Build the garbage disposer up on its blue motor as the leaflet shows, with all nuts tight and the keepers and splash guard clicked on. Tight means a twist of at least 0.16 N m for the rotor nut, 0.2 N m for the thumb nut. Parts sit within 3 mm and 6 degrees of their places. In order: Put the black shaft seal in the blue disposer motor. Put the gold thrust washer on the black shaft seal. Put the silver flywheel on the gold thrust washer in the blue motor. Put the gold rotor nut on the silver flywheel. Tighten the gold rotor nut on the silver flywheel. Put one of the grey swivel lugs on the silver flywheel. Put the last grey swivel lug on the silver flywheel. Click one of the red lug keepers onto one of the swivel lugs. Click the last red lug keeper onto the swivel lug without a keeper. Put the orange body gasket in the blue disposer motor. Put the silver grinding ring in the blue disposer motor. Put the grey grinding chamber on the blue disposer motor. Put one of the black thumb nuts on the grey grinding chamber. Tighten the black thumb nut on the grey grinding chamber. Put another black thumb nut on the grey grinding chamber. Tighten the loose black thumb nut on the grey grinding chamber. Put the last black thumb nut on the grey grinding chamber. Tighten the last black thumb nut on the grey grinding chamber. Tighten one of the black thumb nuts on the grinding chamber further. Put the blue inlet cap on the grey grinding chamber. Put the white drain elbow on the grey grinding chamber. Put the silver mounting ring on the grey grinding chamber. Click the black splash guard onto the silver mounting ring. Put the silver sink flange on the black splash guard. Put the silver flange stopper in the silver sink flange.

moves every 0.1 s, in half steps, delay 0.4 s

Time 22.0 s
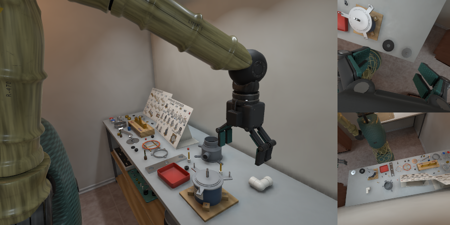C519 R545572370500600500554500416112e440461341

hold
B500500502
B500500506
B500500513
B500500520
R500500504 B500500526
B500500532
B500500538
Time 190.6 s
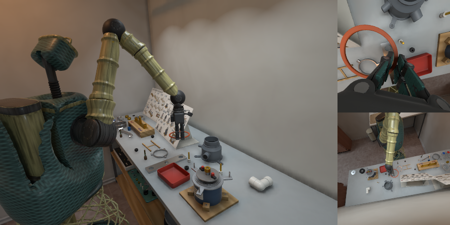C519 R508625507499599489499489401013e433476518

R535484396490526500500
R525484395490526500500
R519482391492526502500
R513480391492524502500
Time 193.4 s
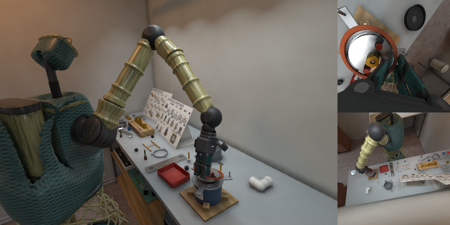C519 R523625421478594475437467430013e480487502

hold
hold
hold
R498500500498500502514
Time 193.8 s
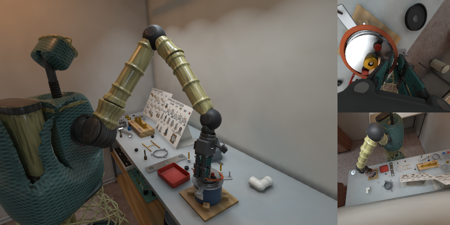C519 R523626420479595476437468430013e480487501

R500500500500500502510
R500500500500500500500
hold
hold
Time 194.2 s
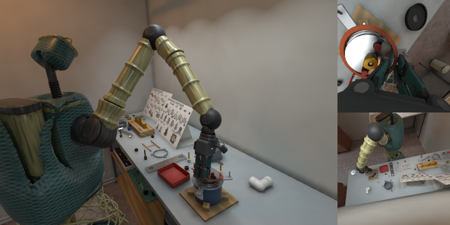C519 R523626420478595476437468430014e481487501

hold
hold
R498474502
R498452504500500500540
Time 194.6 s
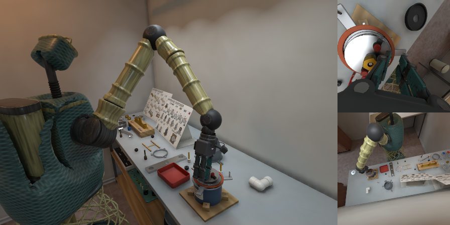C519 R523626420478595476437468430023e481487501

R501450518508500494540
R506464532515500485540
R512480539521500481531
R514492543523500479500
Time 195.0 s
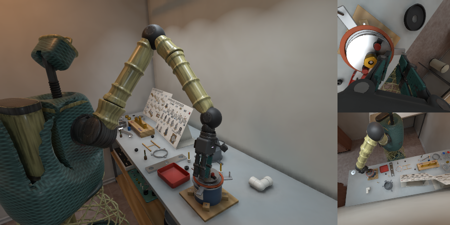C519 R523621421478595476437468430026e477485502

R514496539521500481500
R510494534517500485500
R505496524514500489500e481484471
R505498516508500494500e492494492
